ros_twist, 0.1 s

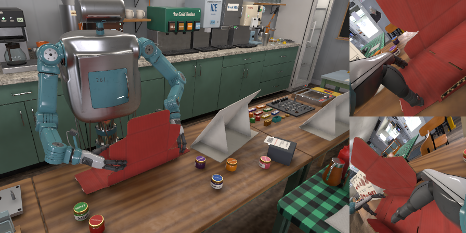R 468 -113 119, -29 93 -22, 94 24 -25, 96, tips 15 -12 123, 22 106 124, 4 108 125. L 399 227 17, 5 -21 -98, -100 -3 -5, 96, tips 15 12 122, 22 -106 124, 5 -108 125. Base. Camera 1282 -382 706, -74 51 -44, 55 83 4

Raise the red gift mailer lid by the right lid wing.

right_twist: {linear: {x: -0.102, y: 0.014, z: -0.009}, angular: {x: -0.19, y: -0.31, z: -0.43}}
right_gripper: {position: 0.096}
right_thumb: {thumb_x: 0.000, thumb_y: 0.000, thumb_z: 0.000}
right_index: {index_x: 0.000, index_y: 0.000, index_z: 0.000}
right_middle: {middle_x: 0.000, middle_y: 0.000, middle_z: 0.000}
left_twist: {linear: {x: 0.000, y: 0.000, z: 0.000}, angular: {x: 0.00, y: 0.00, z: 0.00}}
left_gripper: {position: 0.088}
left_thumb: {thumb_x: 0.000, thumb_y: 0.000, thumb_z: 0.000}
left_index: {index_x: 0.000, index_y: 0.000, index_z: 0.000}
left_middle: {middle_x: -0.004, middle_y: 0.012, middle_z: -0.003}
cmd_vel: {linear: {x: 0.000, y: 0.000}, angular: {z: 0.00}}
